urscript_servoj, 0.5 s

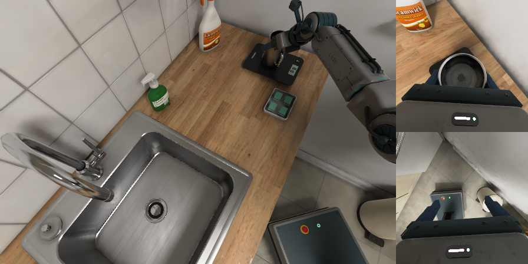R joints 6 0 108 0 -114 0, 475 -240 940, 0 0 -100, 0 -100 0, 110. L joints 54 -5 34 -13 -49 15, 905 188 1008, 64 8 -77, 12 -99 0, 79. Torso joints 930. Camera 364 609 1524, 43 -7 -90, -23 -97 -3
servoj([0.1048, 0.0003, 1.8788, 0.0002, -1.9820, 0.0002]) # right
rq_move(0) # right
servoj([0.9355, -0.0948, 0.5973, -0.2239, -0.8528, 0.2622]) # left
rq_move(72) # left
set_torso([0.930])

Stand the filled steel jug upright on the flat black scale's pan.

servoj([0.1038, 0.0005, 1.8803, 0.0005, -1.9819, 0.0002]) # right
servoj([0.9407, -0.0943, 0.5497, -0.2319, -0.8112, 0.2747]) # left
rq_move(95) # left
